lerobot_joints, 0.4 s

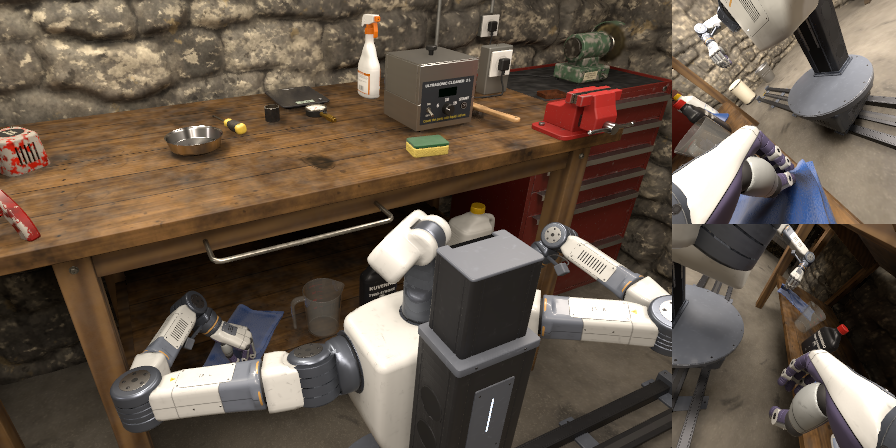R joints 81 137 -71 136 135 -76 -63, 198 -394 621, 0 -2 -100, 50 87 -1, 30, tips 15 24 125, 21 70 126, 4 69 125, -13 70 121, -28 72 109. L joints 70 71 -78 100 124 -83 -92, 416 302 480, -4 -8 -100, 43 90 -9, 0, tips 15 -37 126, 21 -52 126, 4 -51 127, -13 -47 122, -28 -49 109. Torso joints 244. Base. Camera -574 456 1477, 79 -35 -50, -41 -91 -2
{"right_j1.pos": 81.0, "right_j2.pos": 136.7, "right_j3.pos": -70.8, "right_j4.pos": 135.5, "right_j5.pos": 135.4, "right_j6.pos": -75.9, "right_j7.pos": -62.8, "right_grip.pos": 31, "right_thumb_x.pos": 15.0, "right_thumb_y.pos": 24.3, "right_thumb_z.pos": 124.5, "right_index_x.pos": 20.8, "right_index_y.pos": 69.7, "right_index_z.pos": 125.8, "right_middle_x.pos": 4.2, "right_middle_y.pos": 69.3, "right_middle_z.pos": 125.5, "right_ring_x.pos": -12.6, "right_ring_y.pos": 69.5, "right_ring_z.pos": 121.3, "right_little_x.pos": -28.0, "right_little_y.pos": 71.9, "right_little_z.pos": 109.3, "left_j1.pos": 69.8, "left_j2.pos": 70.9, "left_j3.pos": -78.5, "left_j4.pos": 99.8, "left_j5.pos": 124.5, "left_j6.pos": -83.3, "left_j7.pos": -92.1, "left_grip.pos": 0, "left_thumb_x.pos": 15.0, "left_thumb_y.pos": -37.5, "left_thumb_z.pos": 125.7, "left_index_x.pos": 20.6, "left_index_y.pos": -52.1, "left_index_z.pos": 126.0, "left_middle_x.pos": 4.2, "left_middle_y.pos": -50.7, "left_middle_z.pos": 126.5, "left_ring_x.pos": -12.9, "left_ring_y.pos": -47.1, "left_ring_z.pos": 122.0, "left_little_x.pos": -27.6, "left_little_y.pos": -48.9, "left_little_z.pos": 109.5, "t1.pos": 244.5, "forward.pos": 0.0, "left.pos": 0.0, "turn_left.pos": 0.0}

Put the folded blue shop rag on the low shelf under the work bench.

{"right_j1.pos": 81.0, "right_j2.pos": 136.7, "right_j3.pos": -70.7, "right_j4.pos": 135.5, "right_j5.pos": 135.5, "right_j6.pos": -76.0, "right_j7.pos": -62.8, "right_grip.pos": 31, "right_thumb_x.pos": 14.9, "right_thumb_y.pos": 23.9, "right_thumb_z.pos": 124.5, "right_index_x.pos": 20.8, "right_index_y.pos": 70.4, "right_index_z.pos": 125.7, "right_middle_x.pos": 4.2, "right_middle_y.pos": 69.3, "right_middle_z.pos": 125.5, "right_ring_x.pos": -12.6, "right_ring_y.pos": 69.5, "right_ring_z.pos": 121.3, "right_little_x.pos": -27.9, "right_little_y.pos": 71.8, "right_little_z.pos": 109.3, "left_j1.pos": 70.1, "left_j2.pos": 70.5, "left_j3.pos": -81.4, "left_j4.pos": 99.0, "left_j5.pos": 124.3, "left_j6.pos": -81.3, "left_j7.pos": -93.9, "left_grip.pos": 0, "left_thumb_x.pos": 17.1, "left_thumb_y.pos": -63.2, "left_thumb_z.pos": 115.8, "left_index_x.pos": 19.6, "left_index_y.pos": -37.7, "left_index_z.pos": 121.0, "left_middle_x.pos": 4.8, "left_middle_y.pos": -42.9, "left_middle_z.pos": 122.2, "left_ring_x.pos": -12.8, "left_ring_y.pos": -47.3, "left_ring_z.pos": 121.9, "left_little_x.pos": -27.5, "left_little_y.pos": -49.6, "left_little_z.pos": 109.3, "t1.pos": 244.0, "forward.pos": 0.0, "left.pos": 0.1, "turn_left.pos": 0.0}
